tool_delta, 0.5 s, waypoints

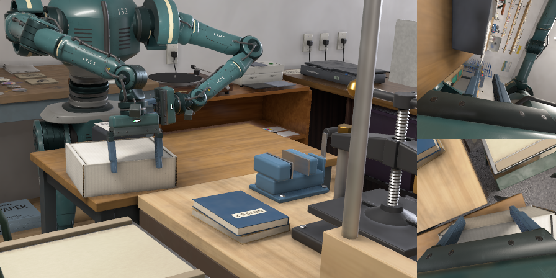R -153 488 1489, 9 98 -20, -92 1 -40, 100. L -200 463 1941, -84 7 -55, -6 -100 -3, 28. Base. Camera 561, 1 27 96, 100 -4 0

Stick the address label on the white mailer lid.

R500500500 L504489517499500500500
